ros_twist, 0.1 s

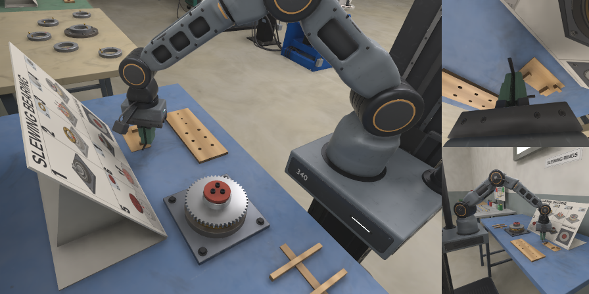R 472 -339 43, -1 0 -100, 77 -64 0, 5. Base. Camera 652 214 482, -47 -61 -63, -83 55 8

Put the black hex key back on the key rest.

twist: {linear: {x: 0.011, y: -0.076, z: 0.005}, angular: {x: -0.04, y: -0.08, z: 0.68}}
gripper: {position: 0.000}
cmd_vel: {linear: {x: 0.000, y: 0.000}, angular: {z: 0.00}}
